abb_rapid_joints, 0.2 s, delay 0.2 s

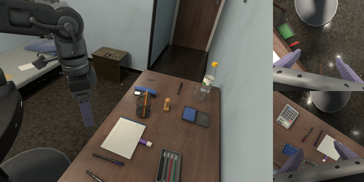R joints 7 3 9 102 -22 74 7, 456 -279 300, 3 -1 -100, 0 100 -1, 95. L joints -15 12 3 111 -22 65 28, 444 134 237, 0 0 -100, 0 100 0, 110. Torso joints 536. Camera 450 -665 660, 33 72 -61, 93 -38 5
T_ROB_R: MoveAbsJ [7.3,3.4,9.1,102.1,-22.1,74.4,7.4], vmax, fine, tool0;
T_ROB_R: g_MoveTo 95.0;
T_ROB_L: MoveAbsJ [-15.1,12.1,2.6,110.7,-21.7,65.3,28.2], vmax, fine, tool0;
T_ROB_L: g_MoveTo 110.0;
Set_torso [535.6];

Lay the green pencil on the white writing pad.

T_ROB_R: MoveAbsJ [2.3,5.9,11.7,110.3,-35.1,56.9,22.9], vmax, fine, tool0;
T_ROB_R: g_MoveTo 37.0;
T_ROB_L: MoveAbsJ [-9.7,5.6,-0.9,113.4,-21.7,65.9,18.7], vmax, fine, tool0;
